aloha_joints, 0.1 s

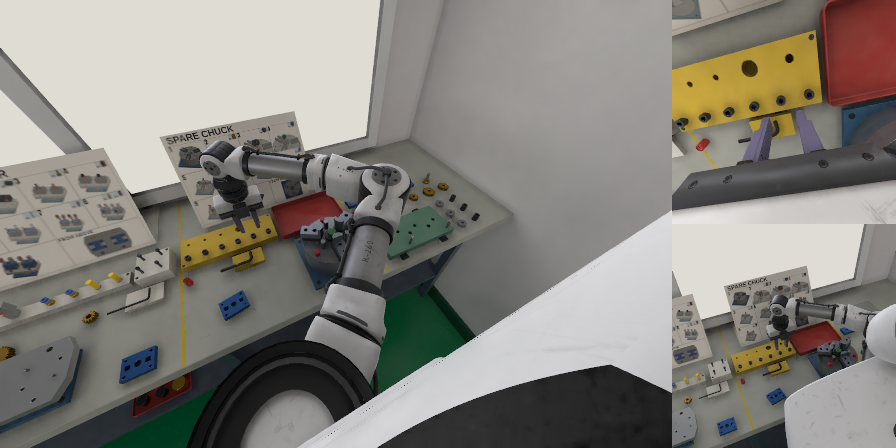R joints 51 94 -89 103 94 -90 52, 743 7 941, 0 0 -100, 0 -100 0, 34. Torso joints 654. Base. Head -26 49. Camera 240 -34 1443, 60 -29 -75, -44 -90 0
[0.885, 1.645, -1.553, 1.793, 1.649, -1.571, 0.911, 0.31, 0.654, 0.000, 0.000, 0.000, -0.450, 0.849]

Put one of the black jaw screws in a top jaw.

[0.868, 1.616, -1.586, 1.781, 1.612, -1.544, 0.914, 0.25, 0.653, 0.000, 0.000, 0.000, -0.450, 0.849]
